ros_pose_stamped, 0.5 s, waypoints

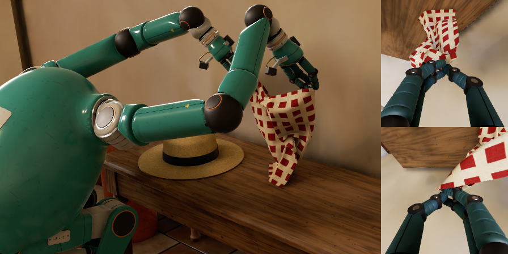R 568 -547 754, 47 -36 -81, 18 93 -31, 0, tips 0 -2 146, 12 5 147, -12 2 146. L 551 -333 746, 38 -54 -75, 82 57 0, 0, tips 0 6 147, 12 -5 147, -12 -5 148. Camera -741 -1545 1243, 62 71 -34, 73 -68 -8
right_pose: {position: {x: 0.5675, y: -0.5470, z: 0.7538}, orientation: {x: 0.048, y: 0.950, z: -0.174, w: 0.256}}
right_gripper: {position: 0.0000}
right_thumb: {thumb_x: 0.0000, thumb_y: -0.0024, thumb_z: 0.1458}
right_index: {index_x: 0.0115, index_y: 0.0048, index_z: 0.1467}
right_middle: {middle_x: -0.0115, middle_y: 0.0019, middle_z: 0.1465}
left_pose: {position: {x: 0.5515, y: -0.3327, z: 0.7455}, orientation: {x: 0.434, y: 0.828, z: -0.163, w: 0.315}}
left_gripper: {position: 0.0000}
left_thumb: {thumb_x: 0.0000, thumb_y: 0.0058, thumb_z: 0.1468}
left_index: {index_x: 0.0115, index_y: -0.0054, index_z: 0.1469}
left_middle: {middle_x: -0.0115, middle_y: -0.0048, middle_z: 0.1475}

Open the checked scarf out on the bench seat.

right_pose: {position: {x: 0.6155, y: -0.5900, z: 0.8092}, orientation: {x: 0.194, y: 0.904, z: -0.167, w: 0.343}}
right_gripper: {position: 0.0004}
right_thumb: {thumb_x: 0.0000, thumb_y: 0.0094, thumb_z: 0.1402}
right_index: {index_x: 0.0115, index_y: -0.0043, index_z: 0.1427}
right_middle: {middle_x: -0.0115, middle_y: -0.0057, middle_z: 0.1429}
left_pose: {position: {x: 0.6037, y: -0.3361, z: 0.8041}, orientation: {x: 0.408, y: 0.782, z: -0.196, w: 0.428}}
left_gripper: {position: 0.0002}
left_thumb: {thumb_x: 0.0000, thumb_y: -0.0089, thumb_z: 0.1399}
left_index: {index_x: 0.0115, index_y: 0.0038, index_z: 0.1429}
left_middle: {middle_x: -0.0115, middle_y: 0.0064, middle_z: 0.1424}
